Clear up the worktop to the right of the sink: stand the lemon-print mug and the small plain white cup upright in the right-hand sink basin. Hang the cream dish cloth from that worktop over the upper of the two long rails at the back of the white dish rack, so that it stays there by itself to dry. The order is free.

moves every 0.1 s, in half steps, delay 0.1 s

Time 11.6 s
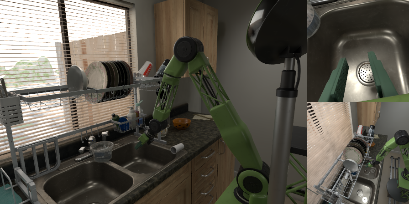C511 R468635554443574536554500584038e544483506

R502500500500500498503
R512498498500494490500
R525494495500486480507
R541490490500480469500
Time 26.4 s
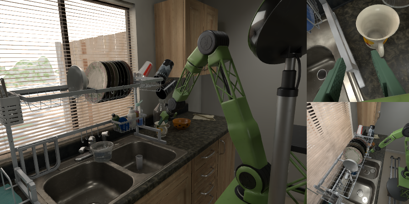C511 R515613613461574554581500559049e582474521

B500449499
B500452500
B500460500
B500473500
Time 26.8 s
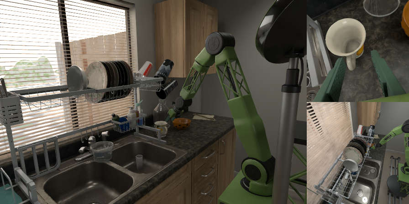C511 R529613629460574554581500559049e596474537

B500489500
hold
hold
hold
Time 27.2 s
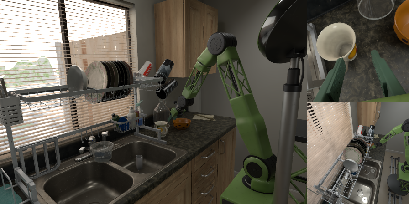C511 R531613630461574554581500559049e597474539

hold
hold
R494504509497500505500
R487510517494500509500
R484514520492500512500
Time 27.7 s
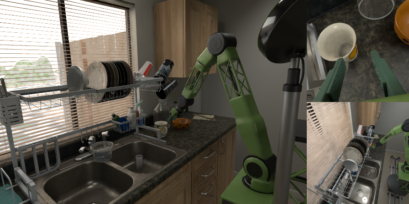C511 R530614632459574553581503559049e597475542

R481512518492500512500
R478516523490500512500
R473524530487500517500
R468528533487500517500
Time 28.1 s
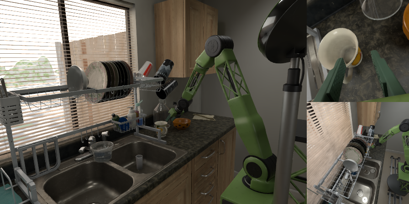C511 R525617637452573548580515558049e594479550

R466534532491500514500
R465538530494498509500
R469538527
R473532520
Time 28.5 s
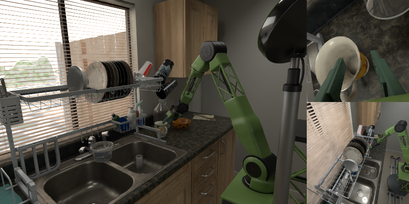C511 R518625644445572542578526557049e588486561

R484518511
hold
hold
hold
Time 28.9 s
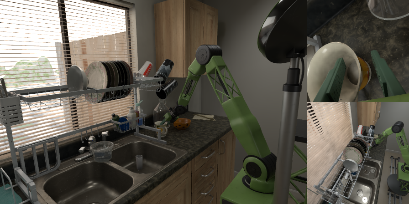C511 R515628646445572543578526558049e586488563

R500502500500500500460
R500500500500500500460
R500500500500500500460
R500500500500500500464
